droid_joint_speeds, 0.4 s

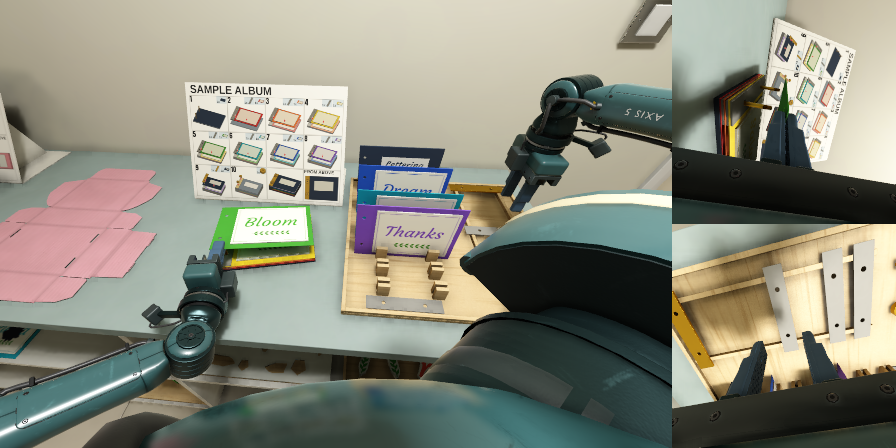R joints 67 112 -76 96 -82 81 -65, 243 -624 121, 0 0 -100, -76 65 0, 41. L joints 64 19 -106 99 147 61 -167, 525 -67 71, 88 -46 -10, 5 -11 99, 1. Torso joints 355. Base. Head -36 44. Camera 96 -48 487, 58 -42 -70, -59 -81 0

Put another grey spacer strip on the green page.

[-0.06, -0.02, -0.20, -0.05, 0.01, -0.26, -0.05, 0.62, 0.00, 0.00, 0.00, 0.00, 0.00, 0.00, 0.00, 1.00, -0.001, 0.000, 0.000, 0.000, 0.00, 0.00]
